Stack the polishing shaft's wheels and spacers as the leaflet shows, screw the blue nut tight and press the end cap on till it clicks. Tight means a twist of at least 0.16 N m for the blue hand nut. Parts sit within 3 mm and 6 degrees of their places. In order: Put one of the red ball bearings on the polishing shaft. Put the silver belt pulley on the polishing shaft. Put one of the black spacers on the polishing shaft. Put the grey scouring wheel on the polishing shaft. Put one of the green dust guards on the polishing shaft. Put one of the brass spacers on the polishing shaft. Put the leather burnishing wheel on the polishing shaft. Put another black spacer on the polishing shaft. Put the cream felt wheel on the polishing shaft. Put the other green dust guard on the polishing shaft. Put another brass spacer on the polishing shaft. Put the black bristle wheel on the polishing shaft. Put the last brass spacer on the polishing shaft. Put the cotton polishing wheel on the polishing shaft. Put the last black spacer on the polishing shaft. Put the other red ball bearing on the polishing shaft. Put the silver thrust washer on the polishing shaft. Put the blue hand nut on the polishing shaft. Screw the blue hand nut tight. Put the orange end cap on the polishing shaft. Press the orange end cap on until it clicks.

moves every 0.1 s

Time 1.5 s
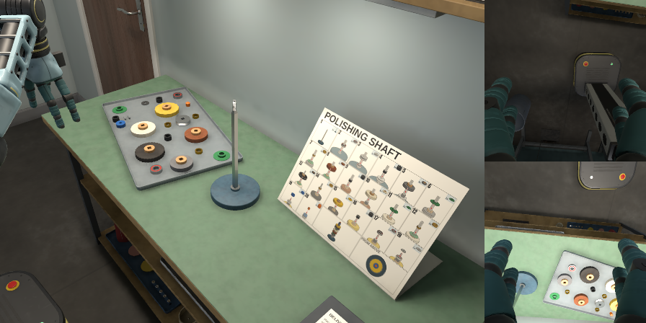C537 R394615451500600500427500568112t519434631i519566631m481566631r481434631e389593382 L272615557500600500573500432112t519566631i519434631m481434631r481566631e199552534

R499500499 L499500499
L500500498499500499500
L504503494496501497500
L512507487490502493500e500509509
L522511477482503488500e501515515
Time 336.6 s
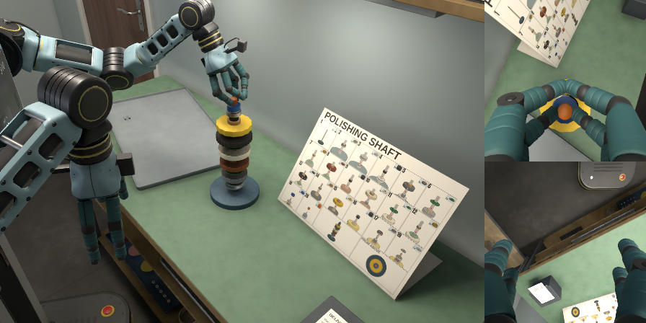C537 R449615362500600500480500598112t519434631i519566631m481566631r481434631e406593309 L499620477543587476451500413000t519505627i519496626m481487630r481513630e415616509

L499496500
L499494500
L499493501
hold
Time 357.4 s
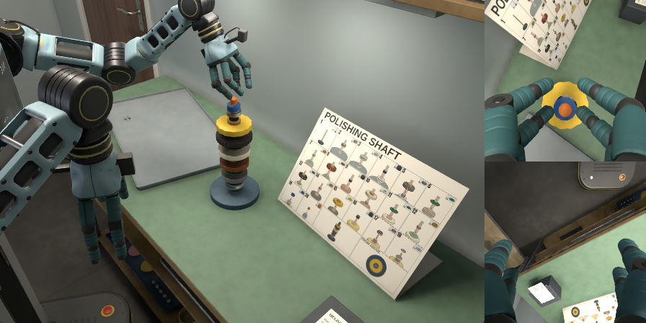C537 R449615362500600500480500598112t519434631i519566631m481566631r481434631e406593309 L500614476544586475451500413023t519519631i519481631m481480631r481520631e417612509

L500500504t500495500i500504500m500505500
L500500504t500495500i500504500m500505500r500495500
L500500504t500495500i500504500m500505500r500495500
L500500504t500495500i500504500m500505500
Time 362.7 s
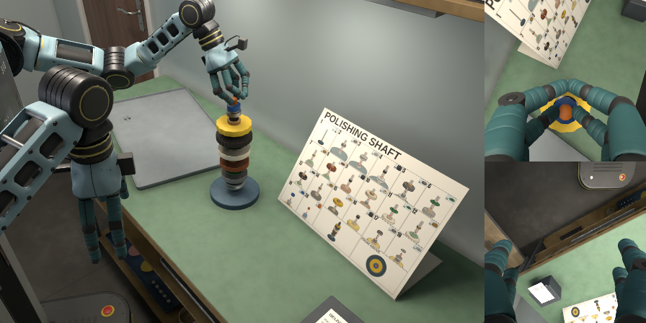C537 R450615362500600500480500598112t519434631i519566631m481566631r481434631e405592309 L500619477544586475451500413000t519509628i519496627m481486630r481515631e415615509

Lt500531504i500463505m500473501r500526501
L498499501t500528502i500466503m500470500r500529500
L498500502m500479499r500520499
L494496505m500491499r500509499
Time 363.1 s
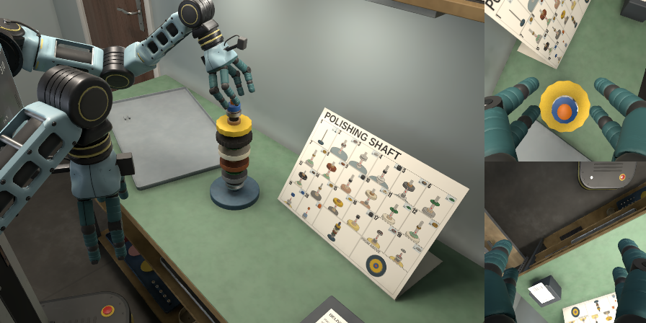C537 R449615362500600500480500598112t519434631i519566631m481566631r481434631e406593309 L499619476544586475451500413064t519541632i519461632m481459631r481541631e415615509

L487492508
L476489513
L467489518e488508520
L459491523e482508530
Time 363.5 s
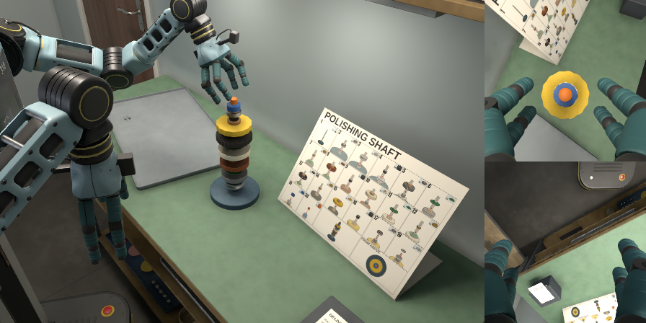C537 R450615362500600500480500598112t519434631i519566631m481566631r481434631e406593309 L493616480544586475451500413069t519543632i519458631m481457631r481543631e413617513

L456492526e476504540
L454494527e472499545
L455495526e470494546
L461497522e472492539
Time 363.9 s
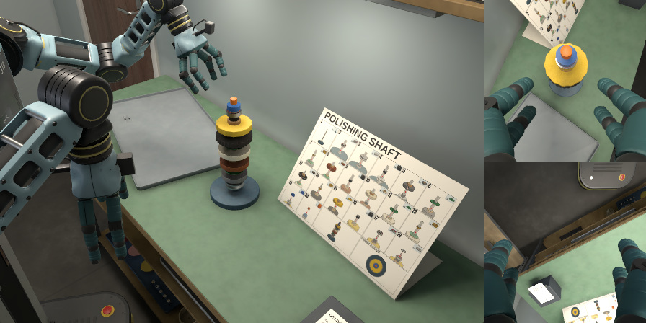C537 R449615362500600500480500598112t519434631i519566631m481566631r481434631e405593309 L479613488545586476451501413069t519543632i519458631m481457631r481543631e404618527

L470498517e476491531
L482498510e485492519
L491499504
hold
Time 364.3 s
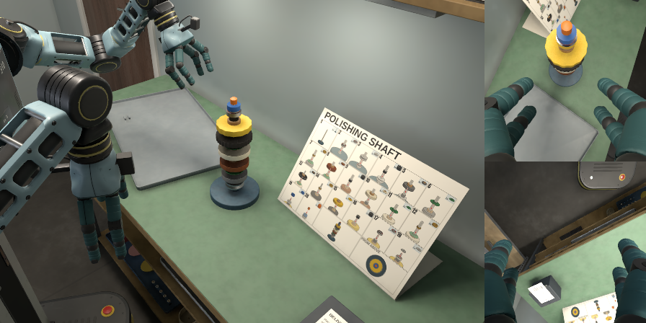C537 R449615362500600500480500598112t519434631i519566631m481566631r481434631e406593309 L471613493544586476451500413069t519543632i519458631m481457631r481543631e397616535

L498500500
hold
hold
hold
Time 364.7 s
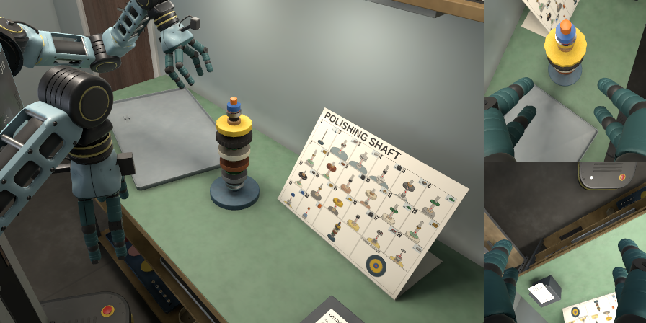C537 R449615362500600500480500598112t519434631i519566631m481566631r481434631e406593309 L471613492544586475451500413069t519543632i519458631m481457631r481543631e397616536

hold
hold
hold
hold
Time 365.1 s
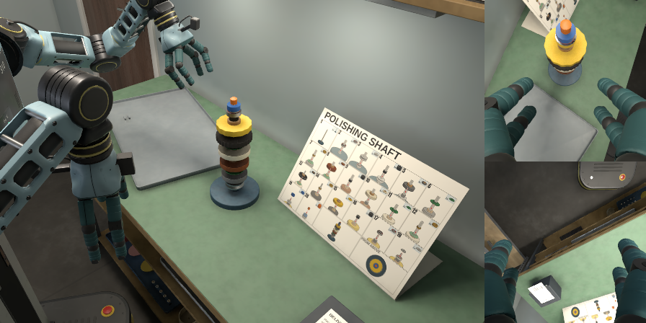C537 R449615362500600500480500598112t519434631i519566631m481566631r481434631e406593309 L471613492544586475451500413069t519543632i519458631m481457631r481543631e397616536

hold
hold
hold
hold
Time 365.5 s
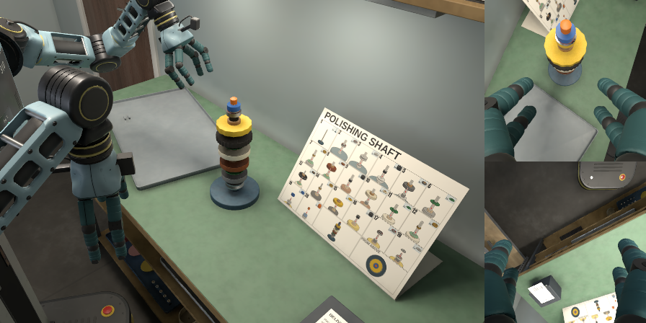C537 R449615362500600500480500598112t519434631i519566631m481566631r481434631e406593309 L471613492544586475451500413069t519543632i519458631m481457631r481543631e397616536

done
